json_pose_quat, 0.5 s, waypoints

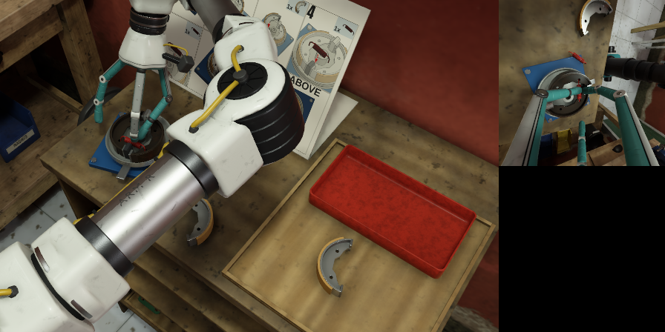R 513 -38 80, -41 1 -91, -78 52 35, 51, tips 0 -6 199, 5 4 198, -72 42 200. Base. Camera 43 -523 858, 52 28 -81, 47 -88 0
{"arm": {"position": [0.513, -0.038, 0.080], "rotation": [0.180, 0.478, -0.853, -0.106], "gripper": 0.051, "thumb": [0.000, -0.006, 0.199], "index": [0.005, 0.004, 0.198], "middle": [-0.072, 0.042, 0.200]}, "base": [0.000, 0.000, 0.000]}

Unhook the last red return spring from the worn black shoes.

{"arm": {"gripper": 0.061, "thumb": [0.000, -0.013, 0.199], "index": [0.013, 0.007, 0.199]}}
